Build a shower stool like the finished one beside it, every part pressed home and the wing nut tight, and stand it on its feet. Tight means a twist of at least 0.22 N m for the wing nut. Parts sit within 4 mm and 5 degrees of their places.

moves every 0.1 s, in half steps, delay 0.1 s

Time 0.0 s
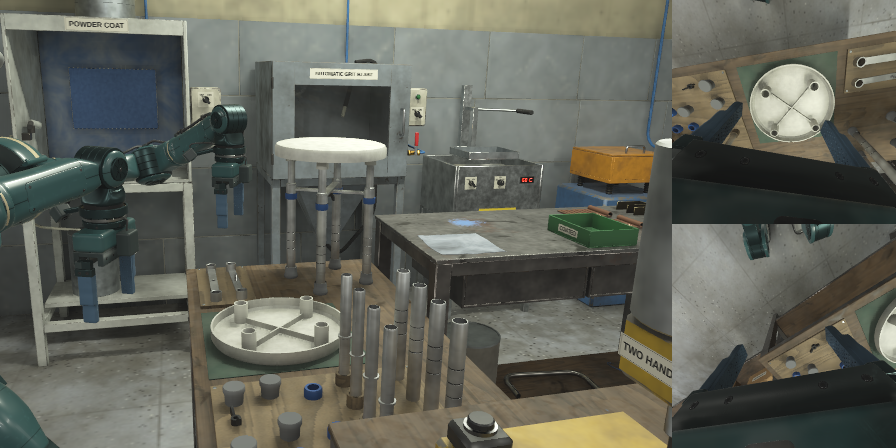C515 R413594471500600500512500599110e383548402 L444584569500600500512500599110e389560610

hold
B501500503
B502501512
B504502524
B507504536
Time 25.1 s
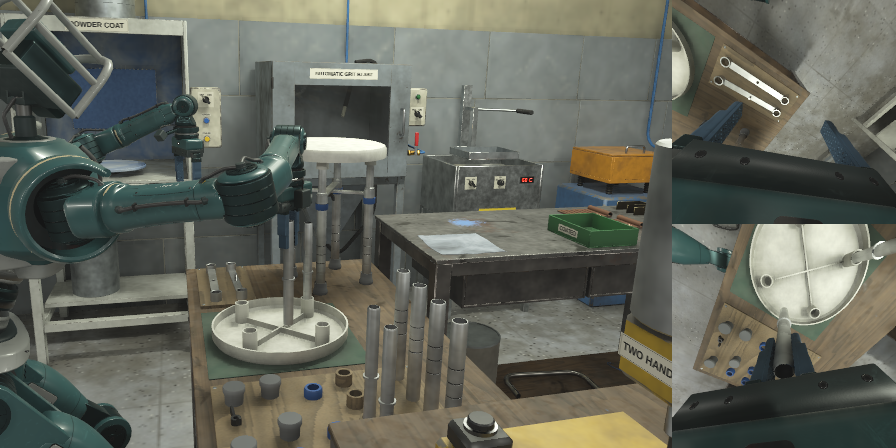C515 R475592553500600500550500586021e466549479 L396584671500600500441500581110e329561663

R444500570
R447500571
R449496575
R448496573
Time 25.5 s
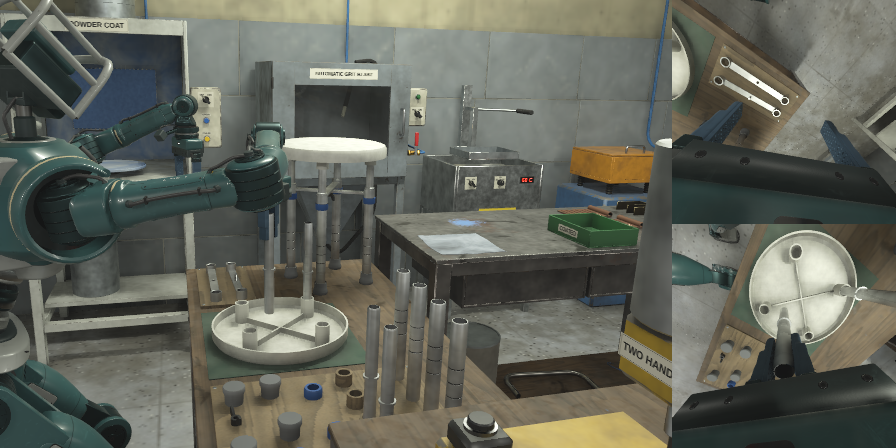C515 R463592568500600500550500586021e467547494 L396584671500600500441500581110e329561663

R446498574
R448502573
R449504570e482490573
R457508559
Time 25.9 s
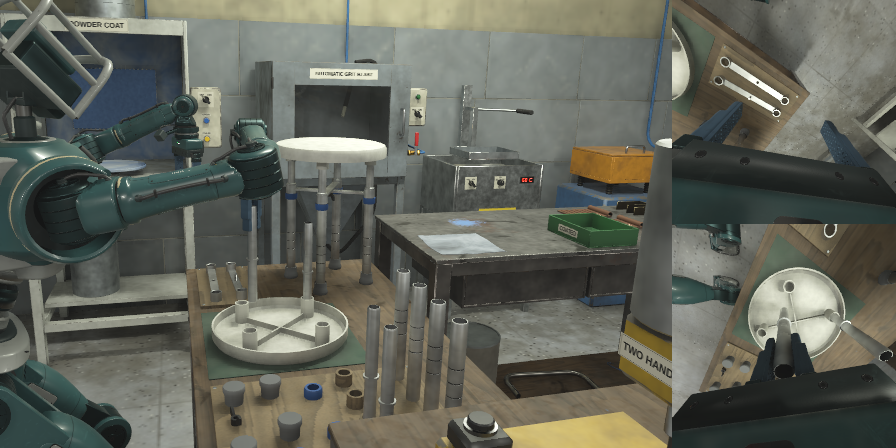C515 R452592584500600500550500586021e465546511 L396584671500600500441500581110e329561663

R469512544
R484520525
R494522510
R499516503
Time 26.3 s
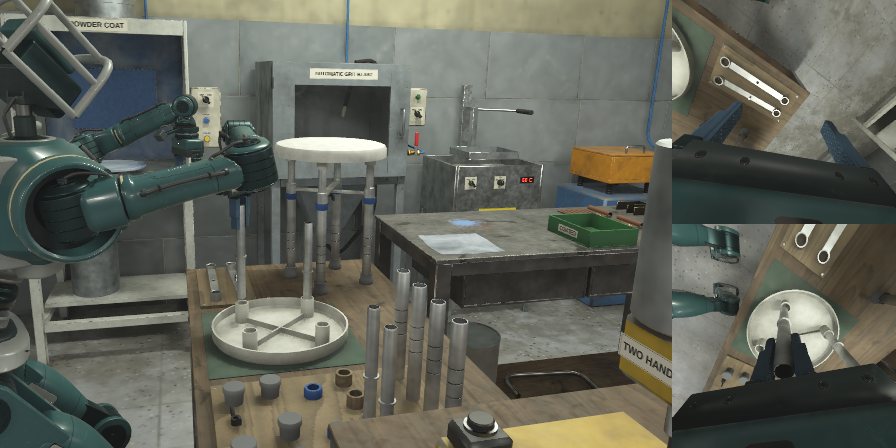C515 R445594594500600500550500586021e462545521 L396584671500600500441500581110e328561663

hold
hold
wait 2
R501500502
R503500505
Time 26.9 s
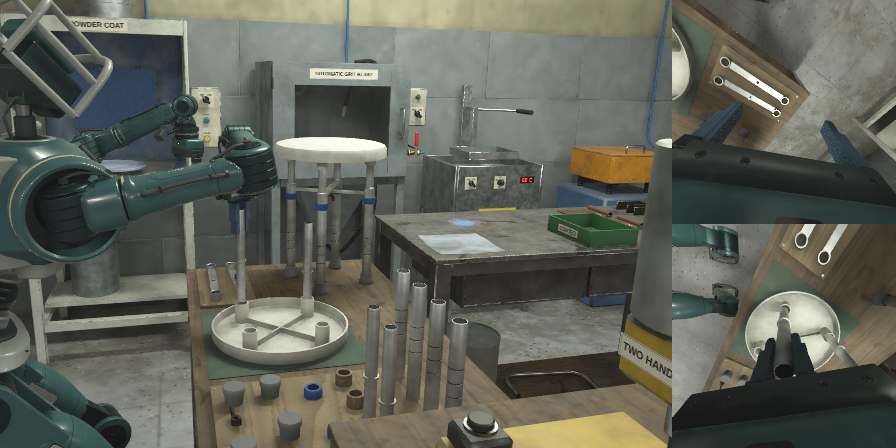C515 R444596594500600500550500586021e462547521 L396584671500600500441500581110e328561663

R503502505
R501504502
R498506501
R498510501
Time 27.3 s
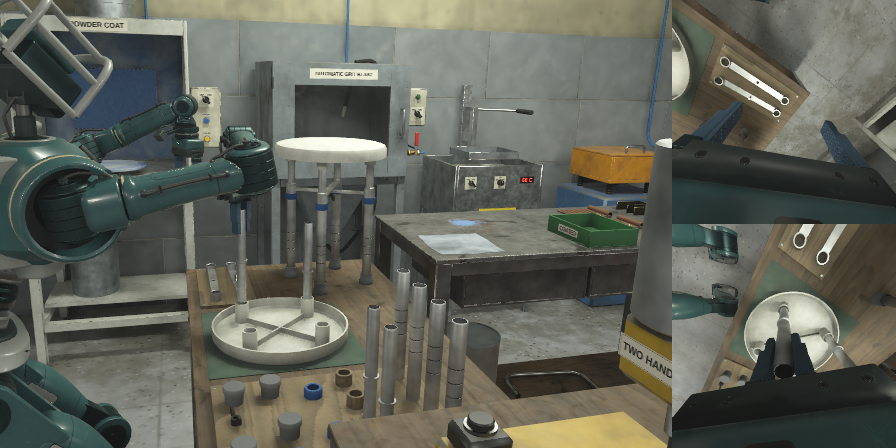C515 R445597595500600500550500586021e462547522 L396584671500600500441500581110e328561663

R500514500
R500518500
R500520500
R500520500
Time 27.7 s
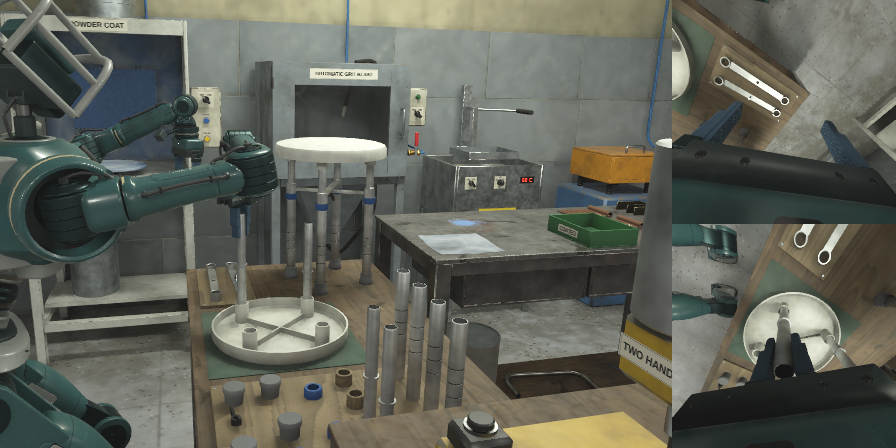C515 R445600595500600500550500586021e462548522 L396584671500600500441500581110e328561663

R500520500
R500518500
R501514502
R503512501
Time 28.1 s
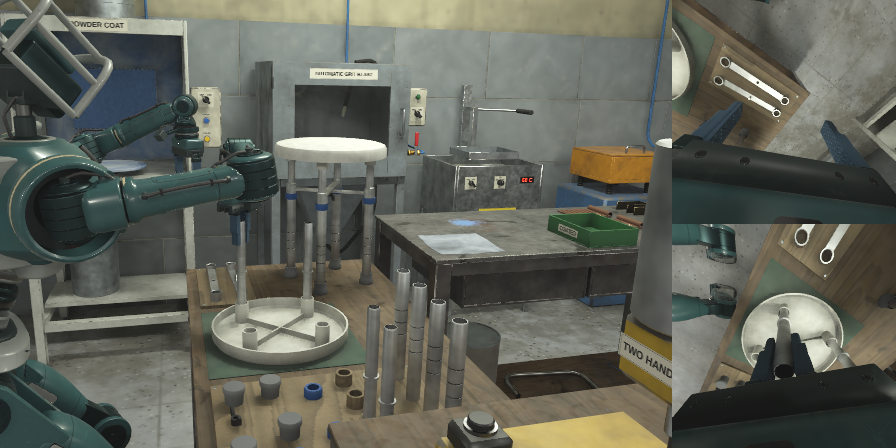C515 R445604595500600500550500586021e462550522 L396584671500600500441500581110e328561663

R500510500
R500508500
R500508500
R500512500
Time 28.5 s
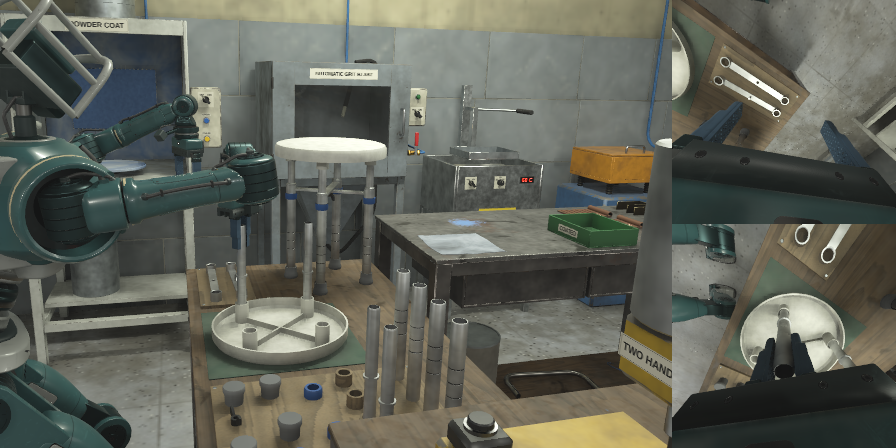C515 R445606595500600500550500586021e463551522 L396584671500600500441500581110e328560663

R500514500
R500516500
R500518500
hold
R500516500
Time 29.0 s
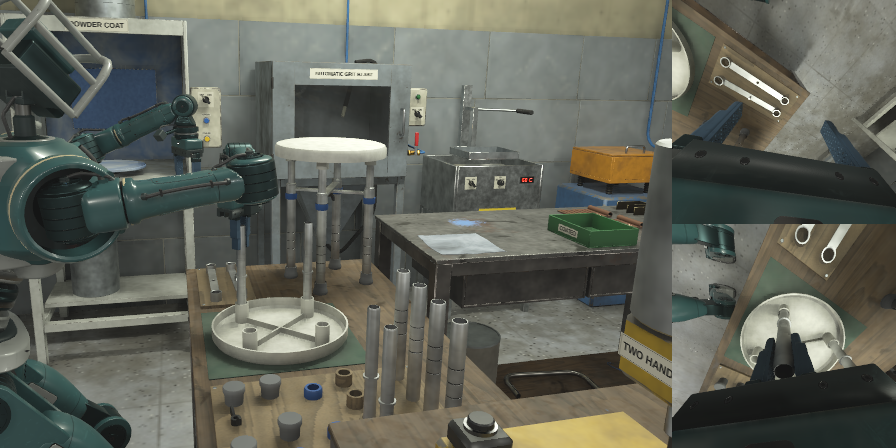C515 R445607595500600500550500586021e463552522 L396584671500600500441500581110e328560663

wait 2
R500510500
R500506500
R500502500
R500498500
R500494500
R500492500
hold
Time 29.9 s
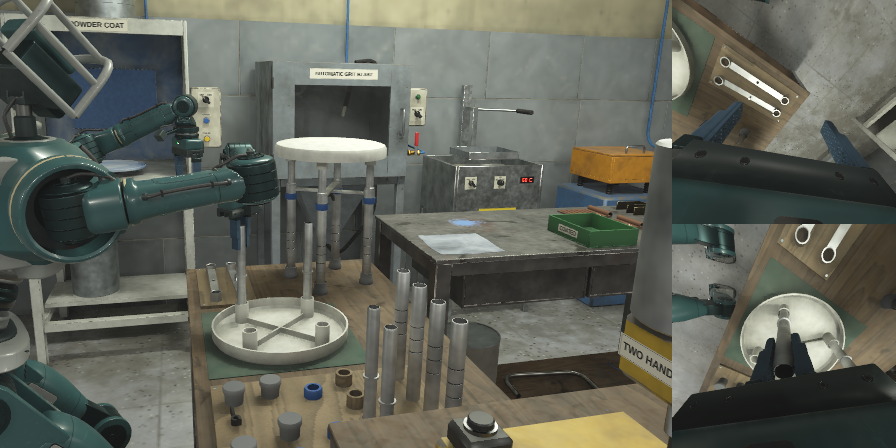C515 R445606595500600500550500586021e463552522 L396584671500600500441500581110e328561663

hold
hold
R498498501
R498500501
R500502500
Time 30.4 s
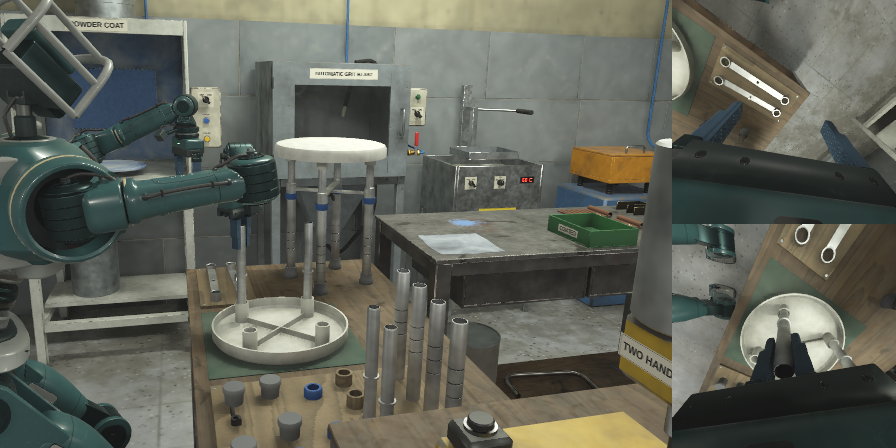C515 R445606595500600500550500586021e463552522 L396584671500600500441500581110e328560663

hold
hold
R500502500500500500523
hold
hold
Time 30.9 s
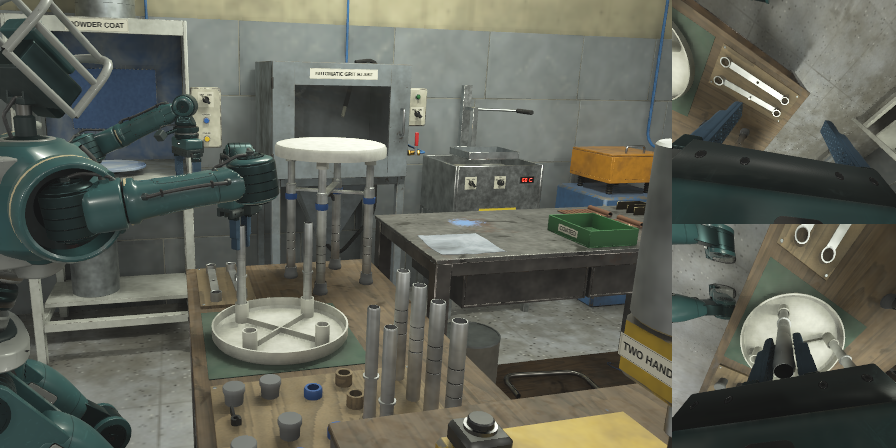C515 R445607595500600500550500586030e463552522 L396584671500600500441500581110e328560663

hold
hold
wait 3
R500492500
R500480500
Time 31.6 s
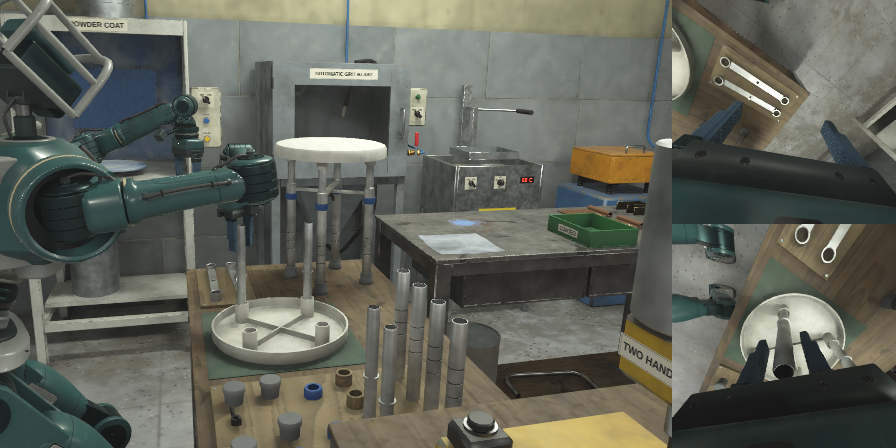C515 R445607595500600500550500586044e463552522 L396584671500600500441500581110e328561663

R501464502
R501450502
R501434497
R502422495
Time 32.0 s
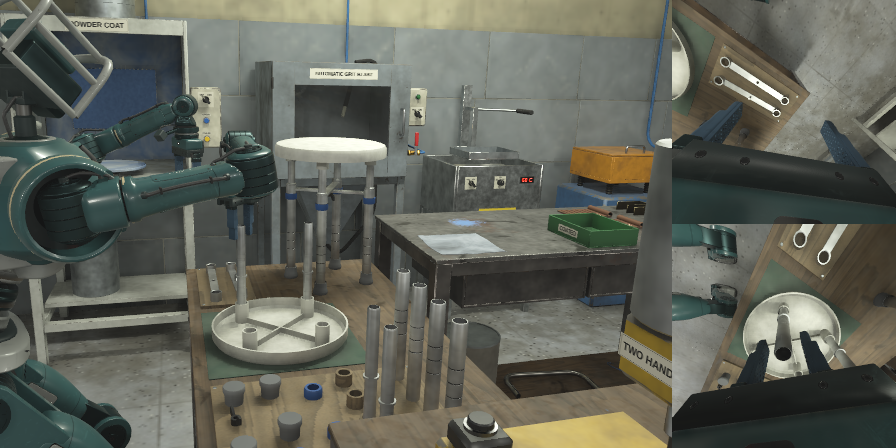C515 R445598595500600500550500586044e462549522 L396584671500600500441500581110e328561663

R510430481
R523450463
R537474442e514486441
R544490429
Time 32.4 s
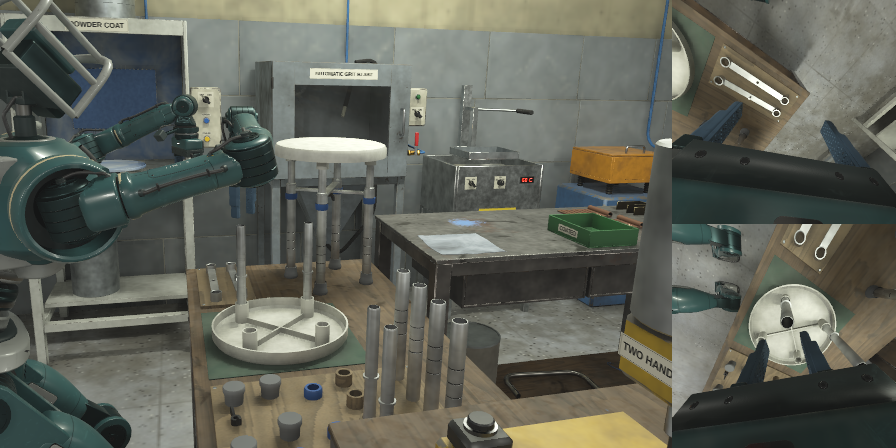C515 R448585589500600500550500586044e462542518 L396584671500600500441500581110e328561663

R546498421
R552500418
R553502420
R549502422
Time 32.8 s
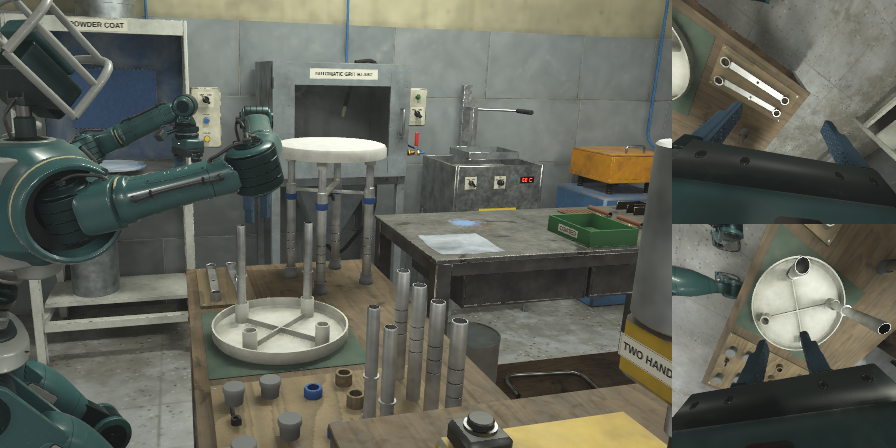C515 R459584573500600500550499586044e466543501 L396584671500600500441500581110e329561663

R546500421
R548500420
R550500419e492508425
R549502417
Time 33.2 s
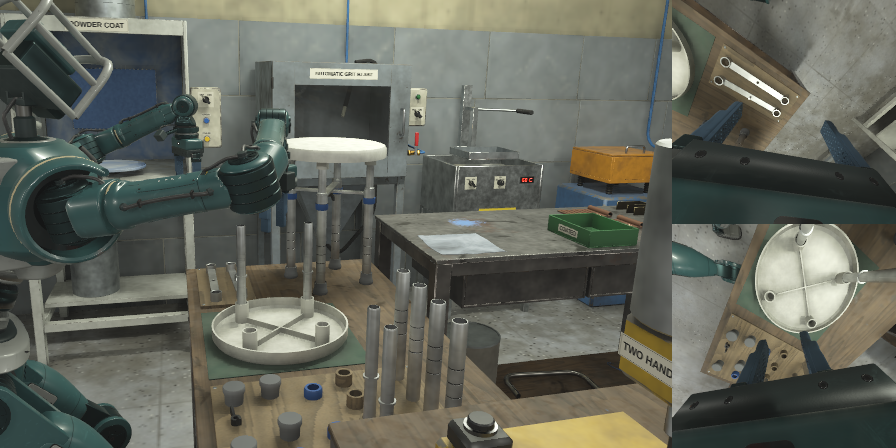C515 R469584556500600500550500586044e466546484 L396584671500600500441500581110e329561663

R549500417
R550502419
R552500423
R554500422
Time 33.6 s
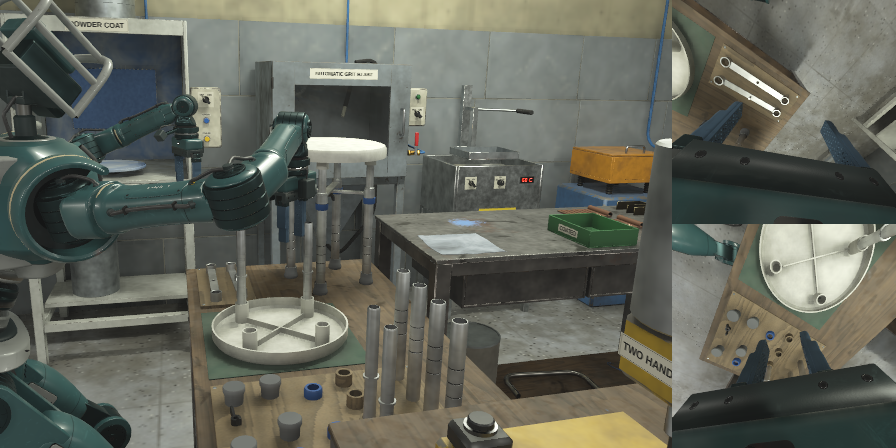C515 R480585538500600500550500586044e464549469 L396584671500600500441500581110e328560663

R551500421
R549500422
R550500424
R550502424e482504466
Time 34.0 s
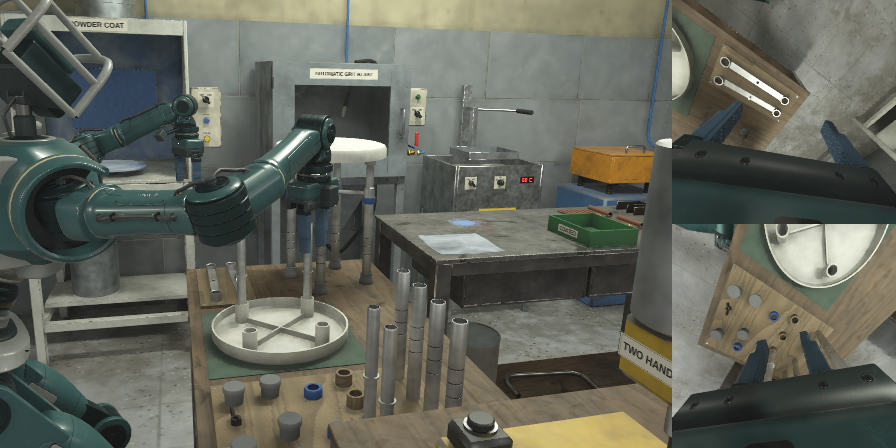C515 R491585521500600500550500586044e459552458 L396584671500600500441500581110e328560663

R550502424
R551498421
R553498420
R552500418
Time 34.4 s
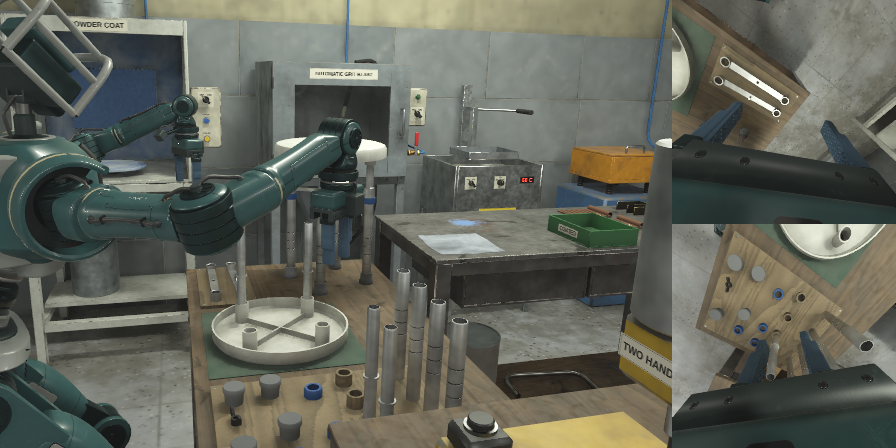C515 R503585505500600500550500586044e456553451 L396584671500600500441500581110e328560663

R547502418
R546502421
R541514433
R532534449
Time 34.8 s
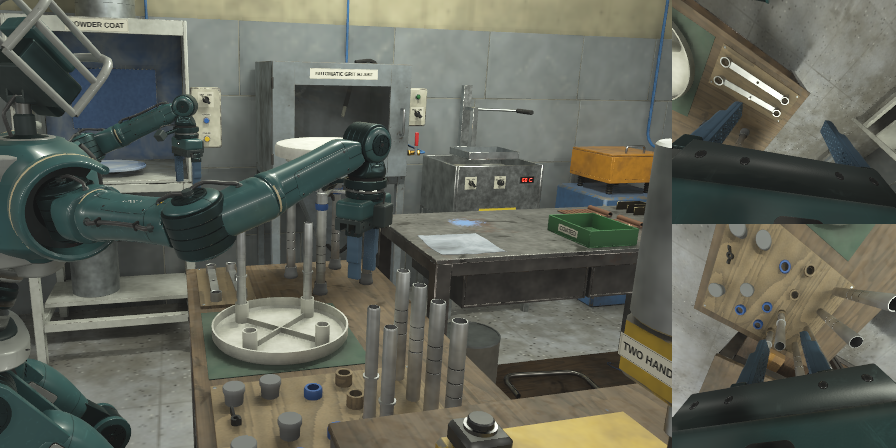C515 R513585488500600500550500586044e454554448 L396584671500600500441500581110e328560663

R522556468
R510576485
R503582494
R501572497
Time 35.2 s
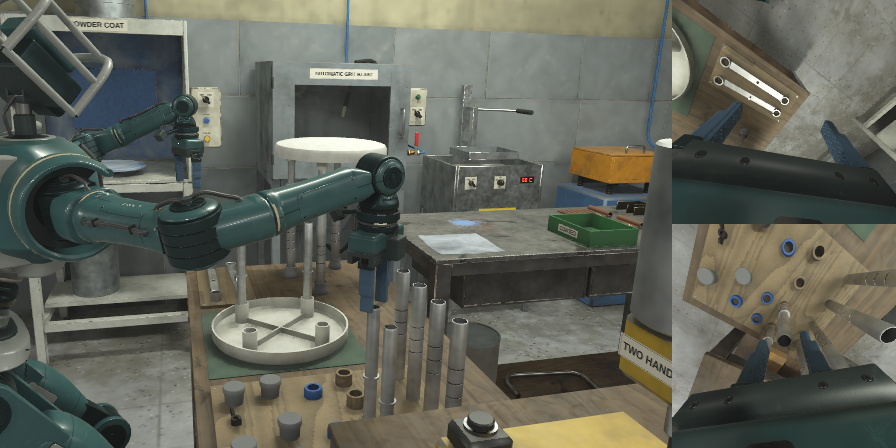C515 R517599482500600500550500586044e453557446 L396584671500600500441500581110e328560663

R500556500
R498542501
R500526500
R500510500
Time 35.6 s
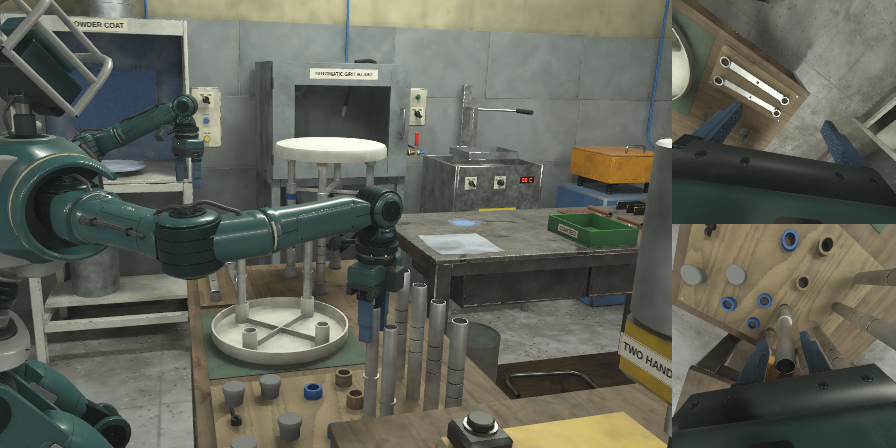C515 R517610482500600500550500586044e451560445 L396584671500600500441500581110e328560663

hold
hold
hold
R497500504500500500460
R497500506500500500460
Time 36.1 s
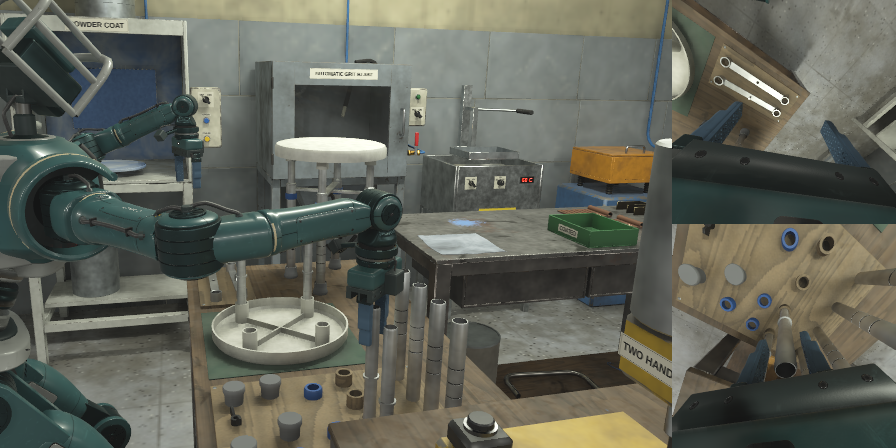C515 R517610482500600500550500586044e451560445 L396584671500600500441500581110e328560663

R498500505500500500460
hold
hold
hold
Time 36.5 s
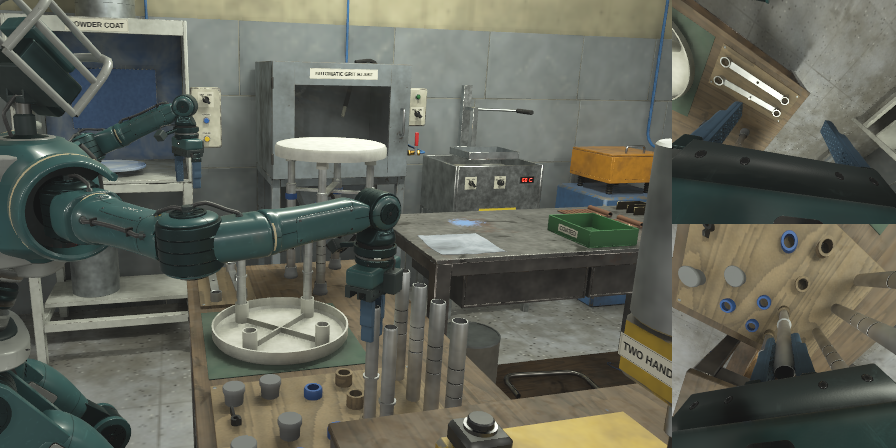C515 R517610483500600500550500586021e451560445 L396584671500600500441500581110e328560663

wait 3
R500488500
R498472501
R498456501
R498444501
R496438509e506480511
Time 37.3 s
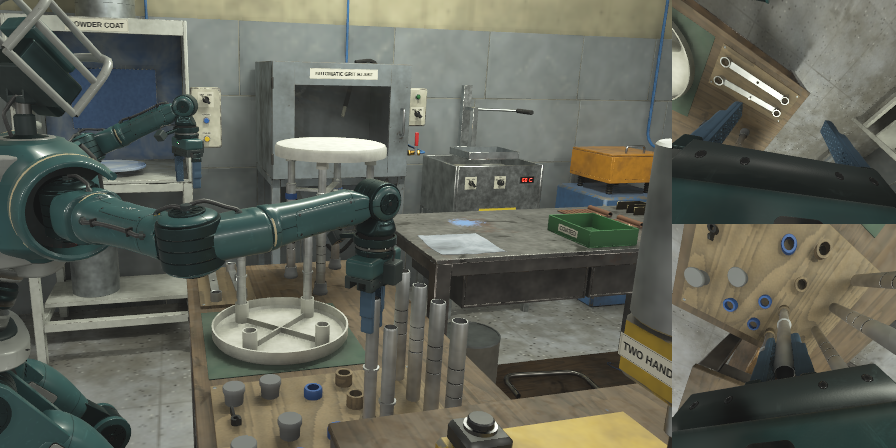C515 R516605483500600500550500586021e451559445 L396584671500600500441500581110e328560663

R493440522
R488454545
R483474566
R482490577
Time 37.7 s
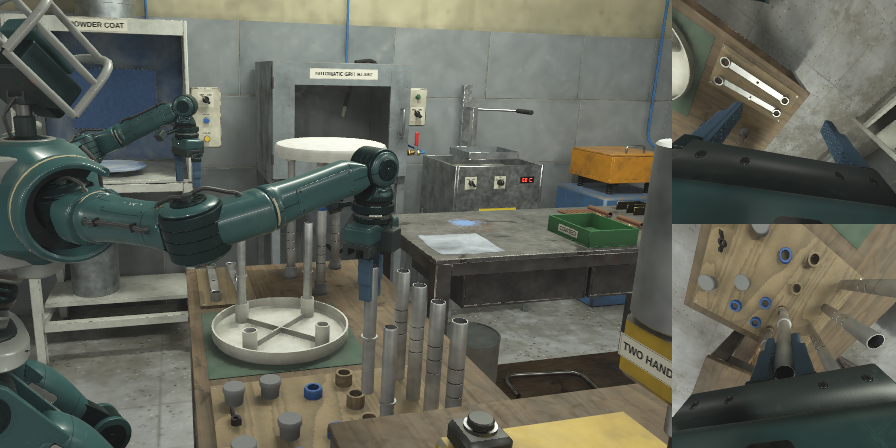C515 R515593488500600500550500586021e453556447 L396584671500600500441500581110e328560663

R481498585
R479500588
R478500591
R479500588
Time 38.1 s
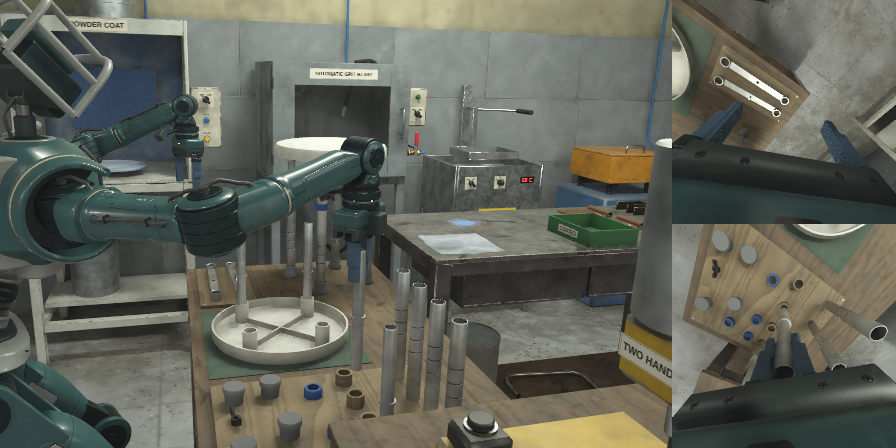C515 R510592505500600500550500586021e458554454 L396584671500600500441500581110e328560663

R479500588
R480498590e521486552
R480498590
R480498590
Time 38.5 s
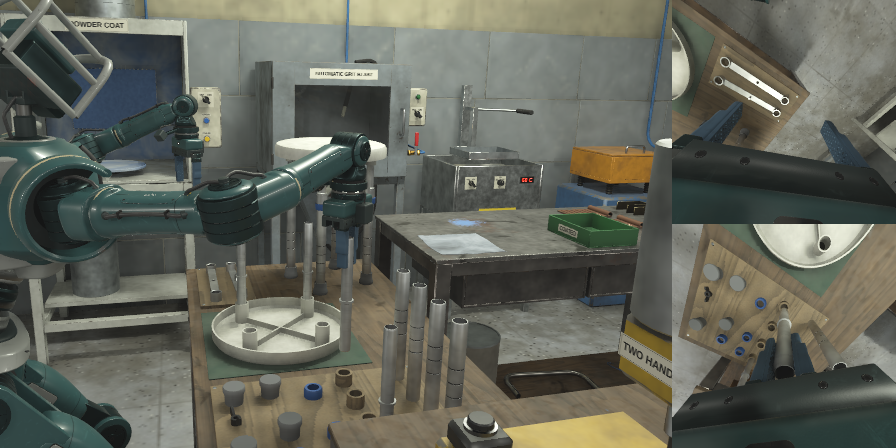C515 R506592525500600500550500586021e462552465 L396584671500600500441500581110e329561663

R478500591
R475500590
R475498590
R478498591
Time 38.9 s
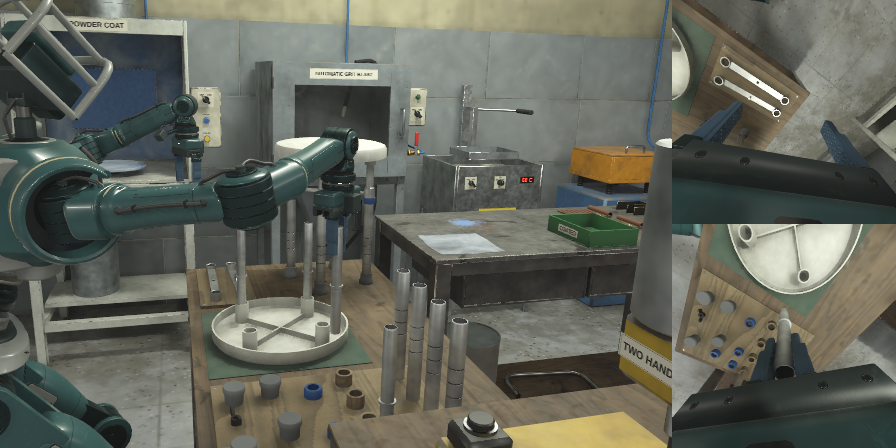C515 R501592544500600500550500586021e466551478 L396584671500600500441500581110e329561663

R479500588
R484506572
R488514549
R493522526
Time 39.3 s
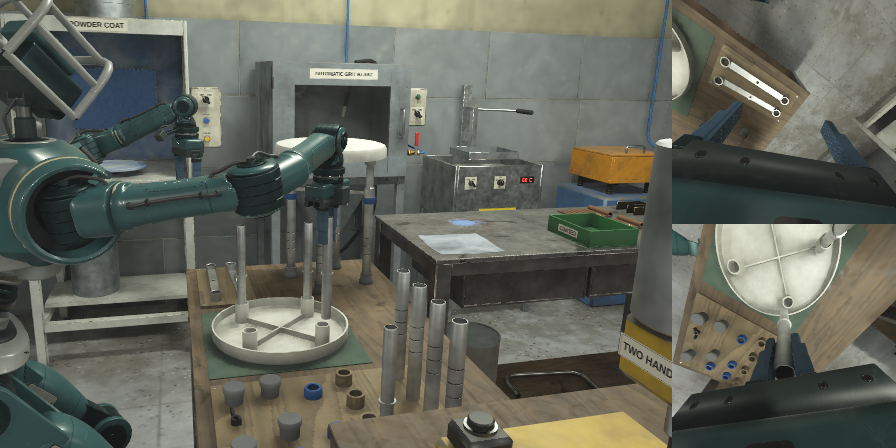C515 R496592562500600500550500586021e468550493 L396584671500600500441500581110e329561663

R496524509
R498516501
hold
hold
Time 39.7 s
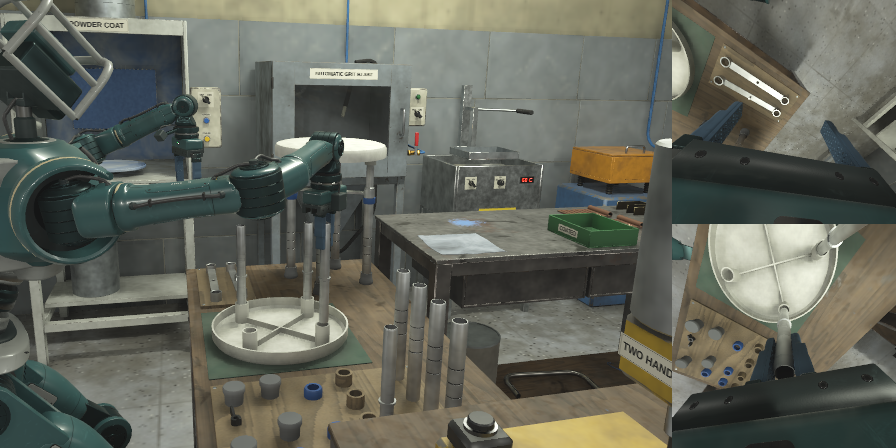C515 R495596565500600500550500586021e468552496 L396584671500600500441500581110e329561663

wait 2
R496500502
R495500503
R495500503
R496502500
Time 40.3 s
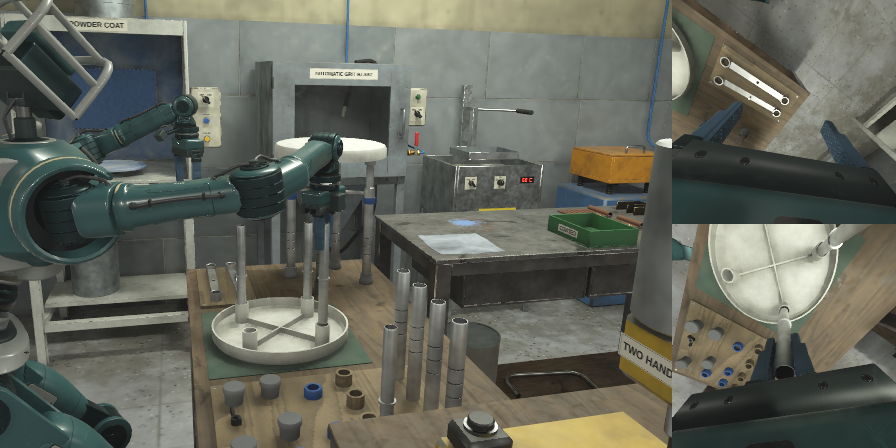C515 R494597566500600500550500586021e468552496 L396584671500600500441500581110e329561663

R497504499
R502508499
R502514499
R500518500
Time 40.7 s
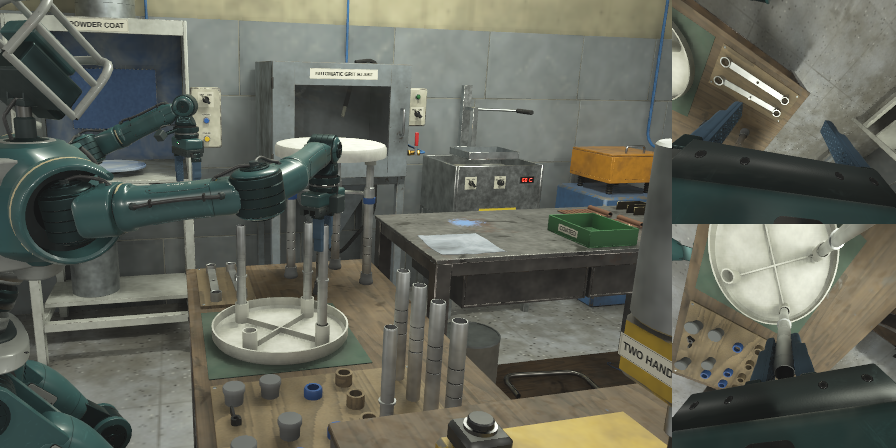C515 R494598566500600500550500586021e468552496 L396584671500600500441500581110e329561663

R498520501
R497520499
R499520498
R499520498499500503500
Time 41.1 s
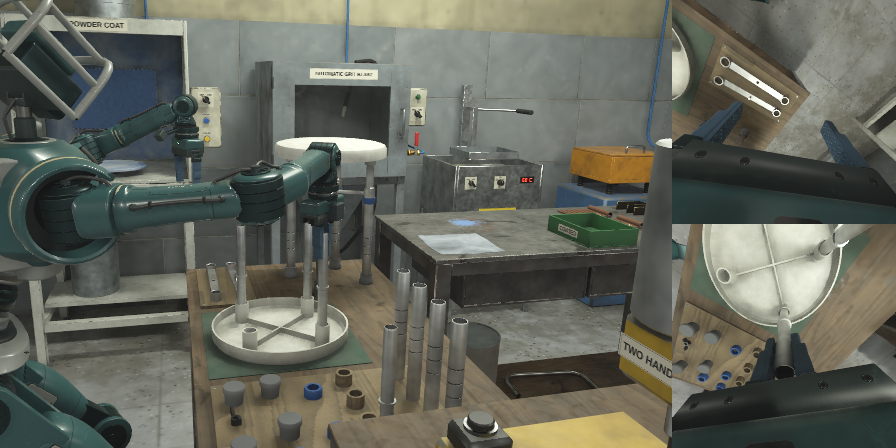C515 R494602566501600500550499586021e468554495 L396584671500600500441500581110e329561663

R499518498
R499512498
R499508498
R497508499
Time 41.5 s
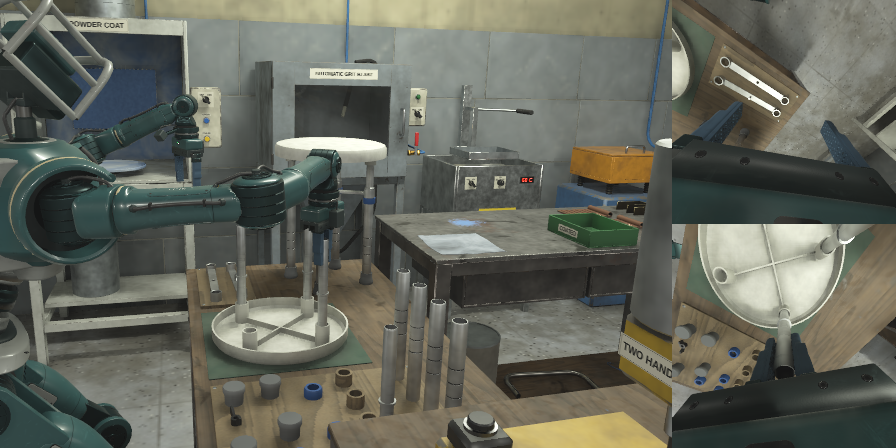C515 R494605566501600500550499586021e468556495 L396584671500600500441500581110e329561663

R497510499
R500510500
R500512500
R498516501
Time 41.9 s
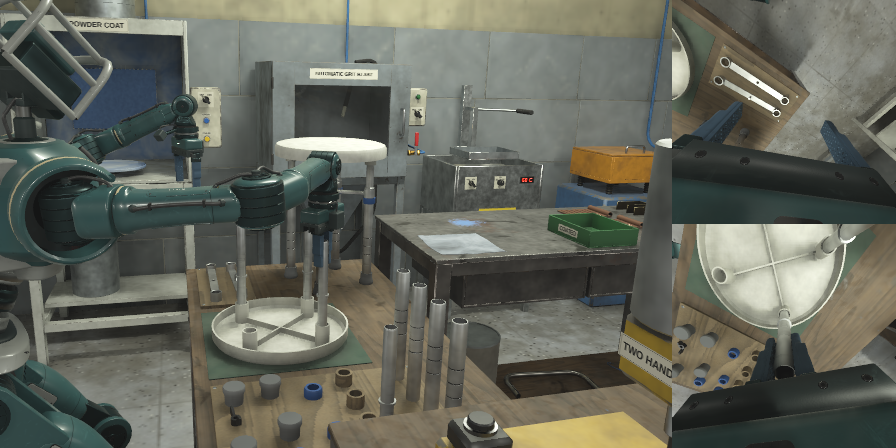C515 R494606566501600500550499586021e468556495 L396584671500600500441500581110e329561663

R497516499
R499518498
hold
hold
hold
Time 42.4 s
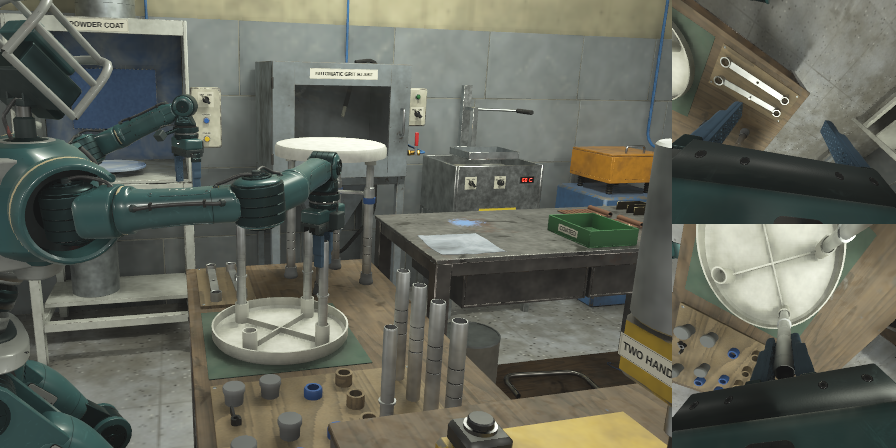C515 R494607566500600500551500586021e468556495 L396584671500600500441500581110e329561663

R496512500
R496506500
R496502500
R497498499
R497496499e499490498
R497494499
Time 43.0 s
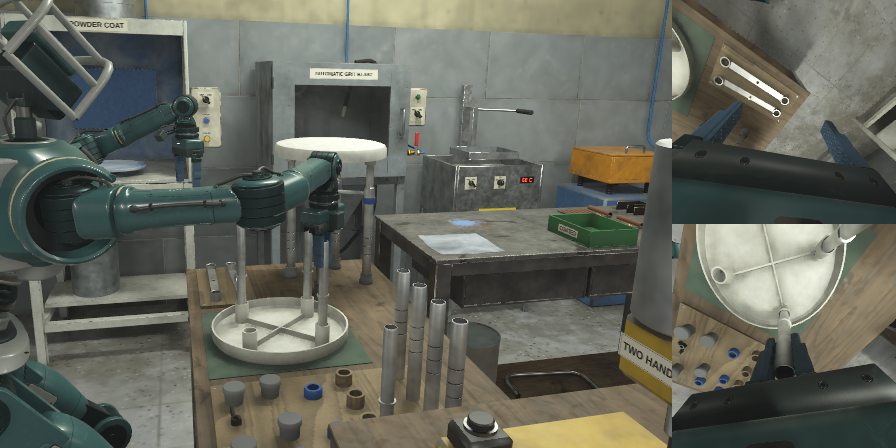C515 R494607566500600500551500586021e468556495 L396584671500600500441500581110e329561663

R497492499
hold
hold
hold
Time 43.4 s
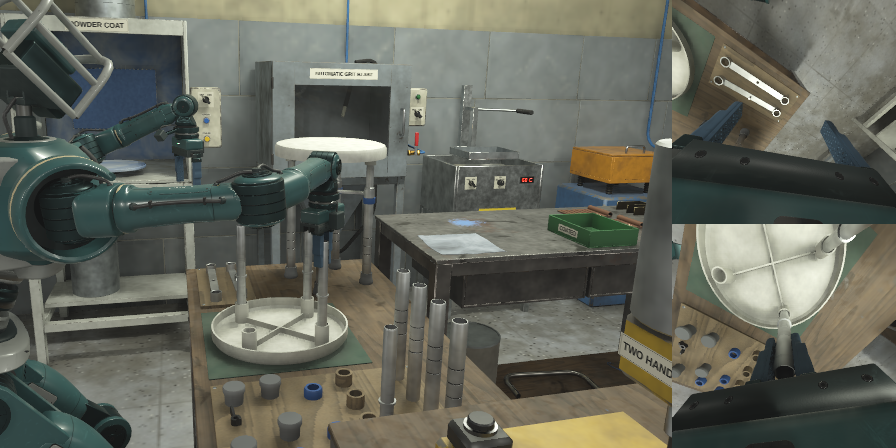C515 R494606566500600500551500586021e468555495 L396584671500600500441500581110e329561663

hold
R497490499
hold
R500492500
R500494500
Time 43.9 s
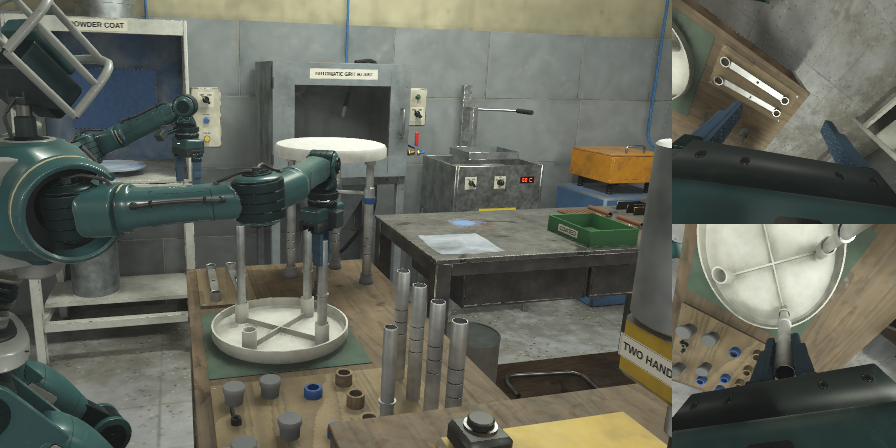C515 R494606566501600499551500586021e468555495 L396584671500600500441500581110e329561663

hold
hold
R500500500
R500504500
R498506501
